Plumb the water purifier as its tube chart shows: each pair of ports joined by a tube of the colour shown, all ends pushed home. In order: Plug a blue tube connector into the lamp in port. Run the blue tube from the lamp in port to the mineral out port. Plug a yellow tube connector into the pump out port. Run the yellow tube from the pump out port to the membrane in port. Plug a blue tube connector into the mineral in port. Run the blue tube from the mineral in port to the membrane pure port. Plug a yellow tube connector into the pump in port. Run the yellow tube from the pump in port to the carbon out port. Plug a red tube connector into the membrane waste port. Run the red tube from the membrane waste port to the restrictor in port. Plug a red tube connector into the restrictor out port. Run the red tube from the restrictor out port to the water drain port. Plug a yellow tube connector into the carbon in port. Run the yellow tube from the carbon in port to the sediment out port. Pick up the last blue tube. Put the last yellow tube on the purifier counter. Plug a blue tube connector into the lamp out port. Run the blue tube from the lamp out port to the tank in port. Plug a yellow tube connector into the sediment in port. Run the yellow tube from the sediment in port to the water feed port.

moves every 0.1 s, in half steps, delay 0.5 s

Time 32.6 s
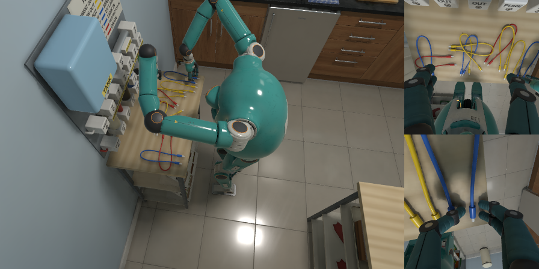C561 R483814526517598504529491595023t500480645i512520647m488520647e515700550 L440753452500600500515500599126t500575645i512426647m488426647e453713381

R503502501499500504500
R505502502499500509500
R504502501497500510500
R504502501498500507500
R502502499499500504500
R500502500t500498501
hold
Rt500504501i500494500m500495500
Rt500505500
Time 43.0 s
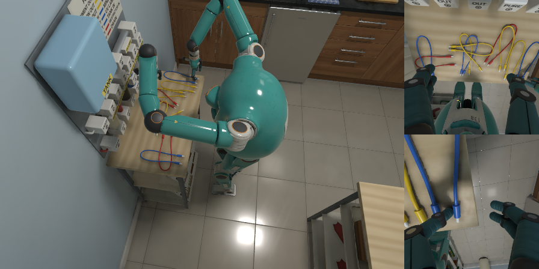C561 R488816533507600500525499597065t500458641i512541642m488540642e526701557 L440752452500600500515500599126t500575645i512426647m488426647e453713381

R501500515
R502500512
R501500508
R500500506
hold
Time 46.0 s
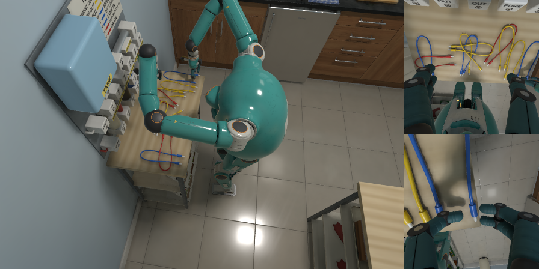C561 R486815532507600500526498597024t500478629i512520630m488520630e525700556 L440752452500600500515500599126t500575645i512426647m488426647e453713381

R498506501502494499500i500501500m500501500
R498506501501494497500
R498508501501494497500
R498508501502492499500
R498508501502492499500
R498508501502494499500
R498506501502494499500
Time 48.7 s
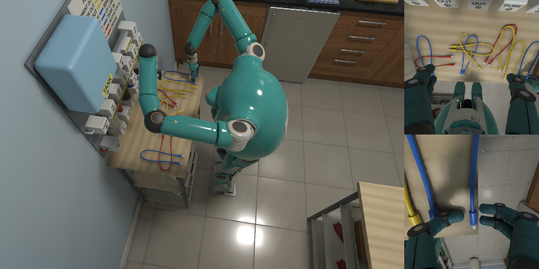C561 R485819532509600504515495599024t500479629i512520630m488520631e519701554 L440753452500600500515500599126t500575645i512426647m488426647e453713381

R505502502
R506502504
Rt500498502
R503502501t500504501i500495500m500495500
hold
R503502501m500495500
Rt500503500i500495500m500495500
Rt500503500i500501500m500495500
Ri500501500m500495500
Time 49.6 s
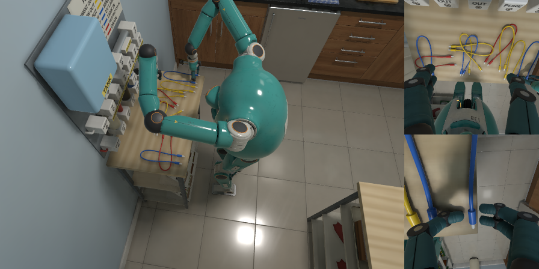C561 R486819533509600503515495599024t500479629i512520630m488520631e520701554 L440753452500600500515500599126t500575645i512426647m488426647e453713381

Rt500503501m500495500
Rt500499501i500499500m500499500
Rt500501499i500497499m500498498
Rt500504497i500494498m500496497
Rt500506496i500494497m500494496
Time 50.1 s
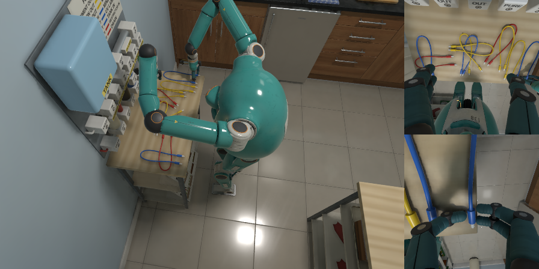C561 R486819533509600504515495599013t500484629i512515631m488513631e520701554 L440753452500600500515500599126t500575645i512426647m488426647e453713381

Rm500495497
Rt500506498i500494498m500494498
Rt500505498
R499498498i500493497
R499496498m500494497
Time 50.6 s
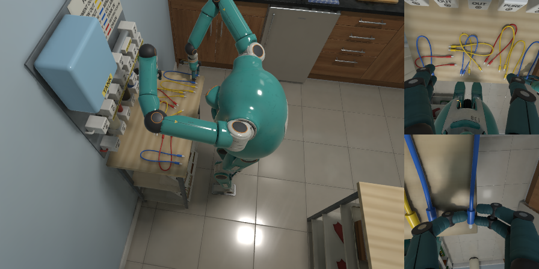C561 R486819533509600504515495599009t500486628i512514630m488511630e520701554 L440753452500600500515500599126t500575645i512426647m488426647e453713381

R499492496
R499488496t500506497i500493497m500493496
R500486500
R500484500t500505498i500495498m500494497
R502482499t500504499i500496499m500495498
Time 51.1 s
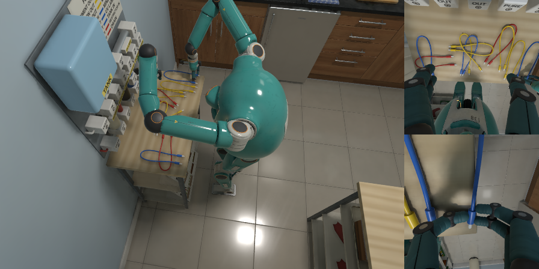C561 R486819533509600504515495599008t500487628i512514630m488510631e520701554 L440752452500600500515500599126t500575645i512426647m488426647e453713381

R502482499
R499482498i500496498
R499482498
R499480498
R500482500
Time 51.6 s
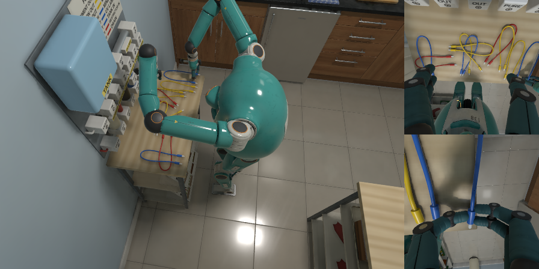C561 R486815532509600504515495599007t500487628i512513630m488510630e523700555 L440752452500600500515500599126t500575645i512426647m488426647e453713381

R500482500
R500482500
R499482498
R499482498
R499482498
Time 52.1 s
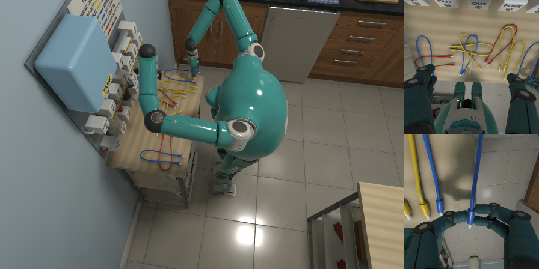C561 R486810532509600504515495599007t500487629i512512631m488510631e526698556 L440752452500600500515500599126t500575645i512426647m488426647e453713381

R500482500
R500482500
R502482499
R499484498
R499486498
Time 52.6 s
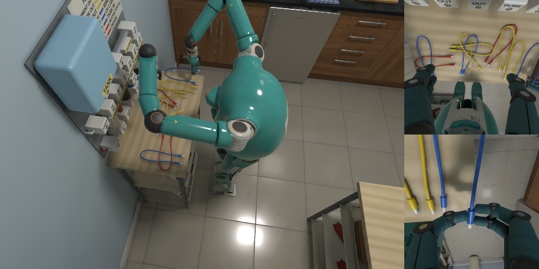C561 R486805532509600504515495599007t500487629i512512631m488510631e530697557 L440752452500600500515500599126t500575645i512426647m488426647e453713381

R499488498
R500492500
R500496500
R500498500
hold
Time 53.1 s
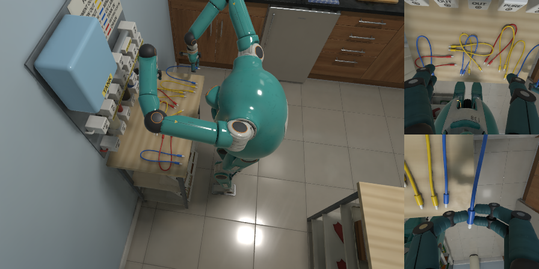C561 R486800532509600504515495599007t500487629i512512631m488510631e533696558 L440752452500600500515500599126t500575645i512426647m488426647e453713381

hold
R491486516501492504500
R482472532503486508500
R479468537503484508500
R481470536503484508500
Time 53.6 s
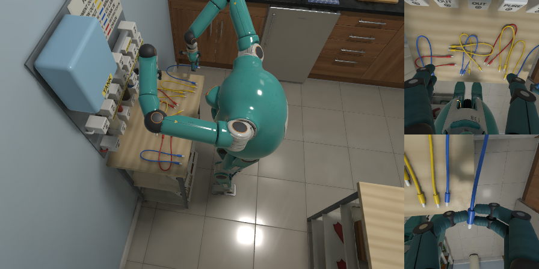C561 R486798531509600504515495599007t500487629i512512631m488510631e534696558 L440752452500600500515500599126t500575645i512426647m488426647e453713381

R481470536503482508500
R482472534503482508500
R483474531502482506500
R485474531502482506500
R485474529502482506500
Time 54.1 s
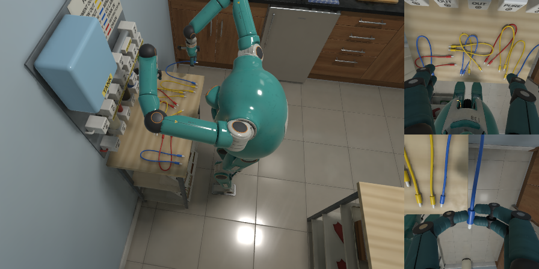C561 R482792539503600506504494600007t500487629i512512630m488510631e541698561 L440752452500600500515500599126t500575645i512426647m488426647e453713381

R488476526500482506500
R487478524500482506500
R489480523502482506500t500506496
R489480523501482504500
R490480520499480504500
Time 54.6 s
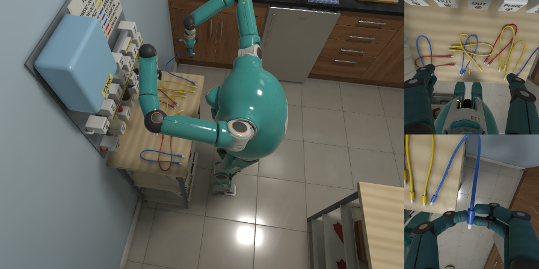C561 R477785548496600508487492599007t500487629i512512630m488510631e548703565 L440752452500600500515500599126t500575645i512426647m488426647e453713381

R490482519499480504500
R489484517499480504500
R488486515499480504500t500506496i500496499m500495498
R488486515499478504500t500507496
R489488512499478504500
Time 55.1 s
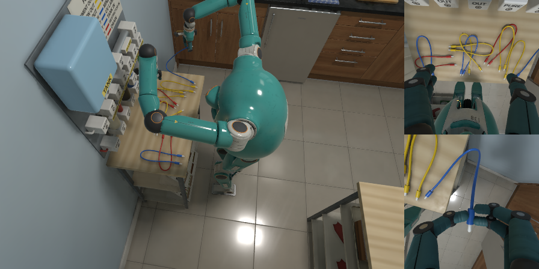C561 R474779554489599506469491595007t500487629i512512630m488509630e552708568 L440753452500600500515500599126t500575645i512426647m488426647e453713381

R488488508499478504500i500496498
R487488507499476504500m500494498
R487490507499476504500t500507495i500495497
R487492505499476503500m500494497
R486492503501476502500
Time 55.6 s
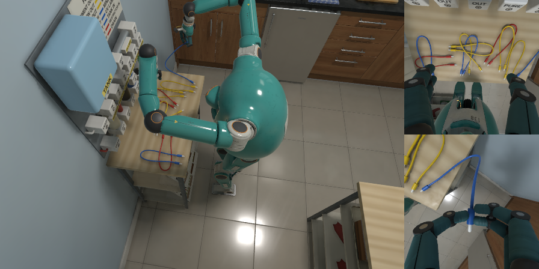C561 R471775558484599503451490587006t500487629i512512631m488509631e554710568 L440752452500600500515500599126t500575645i512426647m488426647e453713381

R485492499501476504500t500508495
R482490498499474504500
R484490497499472504500m500494497
R483492495499476504500
R490496497499486503500
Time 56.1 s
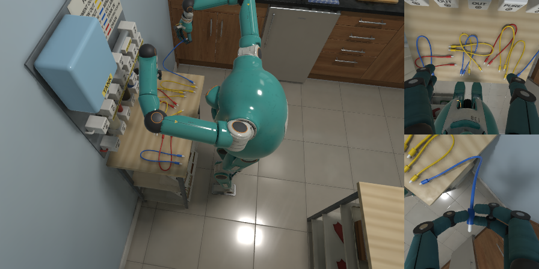C561 R467772560481598498433488573006t500487629i512512631m488509631e553708568 L440752452500600500515500599126t500575645i512426647m488426647e453713381

hold
R500500500
R500500500500500500500
hold
Re499508503
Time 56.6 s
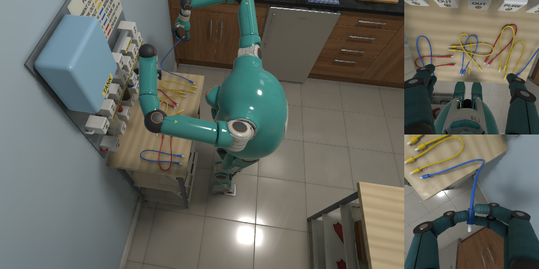C561 R463770559479597494419486557006t500487630i512512631m488509631e550705566 L440752452500600500515500599126t500575645i512426647m488426647e453713381

hold
Re499512504
hold
R500500500e499506503
hold
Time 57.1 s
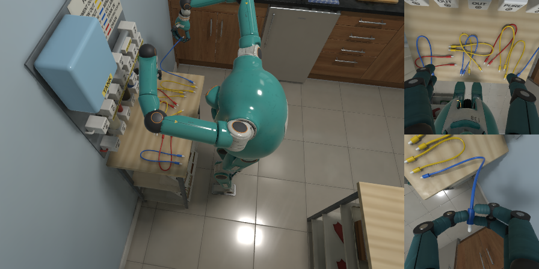C561 R463770559479597494419486557006t500487630i512512631m488509631e550705566 L440753452500600500515500599126t500575645i512426647m488426647e453713381

Re499496498
Re499494498
Re499496498
Re498500501
Re500502500
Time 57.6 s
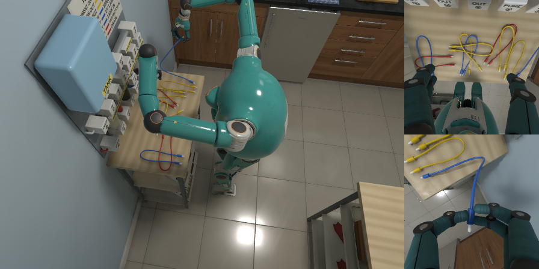C561 R463770559479597494419486557006t500487630i512512631m488509631e550707567 L440753452500600500515500599126t500575645i512426647m488426647e452714381

Re500500500
Re500500500
Re500500500
Re500500500
Re500500500
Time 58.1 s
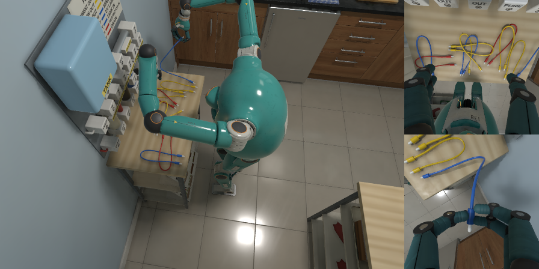C561 R463770559479597494419486557006t500487630i512512631m488509631e550706567 L440753452500600500515500599126t500575645i512426647m488426647e452714381

hold
hold
R504500501500498500500
R508498499t500511492i500493497m500492496
R513498502t500512491i500492496m500491495
R520500502t500513491i500491496m500490495
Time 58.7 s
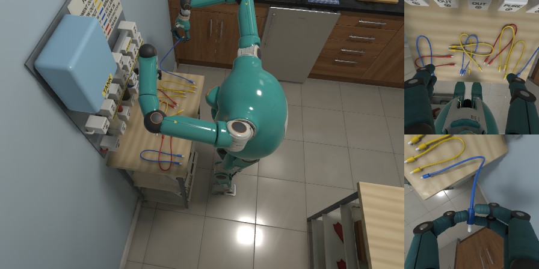C561 R463770559479597494419486557006t500487630i512512631m488509631e550706567 L440752452500600500515500599126t500575645i512426647m488426647e452714381

R522502501
R520500502
R515500501
R509500501
hold
hold
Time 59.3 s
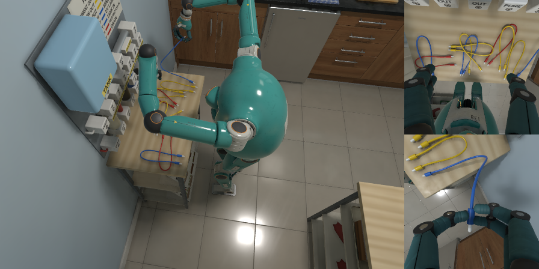C561 R467770559479597493419486556006t500487629i512512631m488509631e554713569 L440753452500600500515500599126t500575645i512426647m488426647e452714381

hold
hold
Re499512503
Re498522507
Re497532510
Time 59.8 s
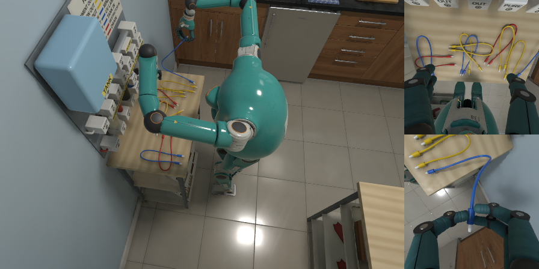C561 R470770559479597494419486556006t500487630i512512631m488509631e556716570 L440753452500600500515500599126t500575645i512426647m488426647e452714381

Re497534510
Re493542509
Re489552510
Re484564508
R500498500e483562506 Le504494501
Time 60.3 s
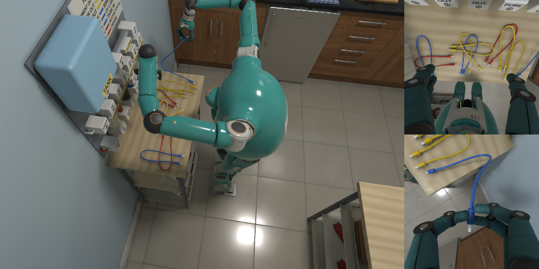C561 R469770559478597494419486556006t500487630i512512631m488509631e556720572 L440752452500600500515500599126t500575645i512426647m488426647e452714381

Re477566502
Re476560498
Re480544498
hold
hold
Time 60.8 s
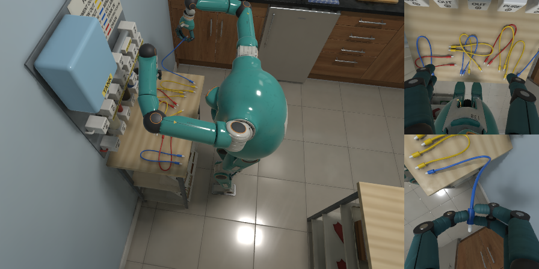C561 R470770559479598493419486556006t500487630i512512631m488509631e553736574 L440753452500600500515500599126t500575645i512426647m488426647e452714381

hold
R502500499
hold
hold
R497494497499496498500
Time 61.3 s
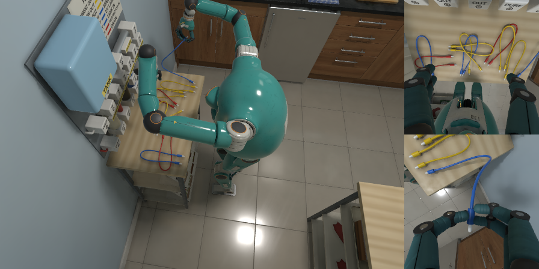C561 R469770559479597493419486556006t500487630i512512631m488509631e549744574 L440752452500600500515500599126t500575645i512426647m488426647e452714381

R496484495501492497500e492472501
R494474494501486497500e494452500
R490466491501482496500e491440499
R487458488502478495500e482436496
R486456486502474495500
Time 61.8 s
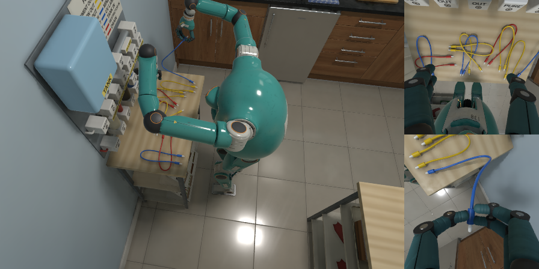C561 R469769559479598493418487555006t500487630i512512631m488509631e549744574 L440753452500600500515500599126t500575645i512426647m488426647e452714381

R484450484503474497500e464474494
R484454484503474497500e459480493
R485456482503472497500e457484492
R485462482503472497500e454490491
R484456484506472498500e458484489
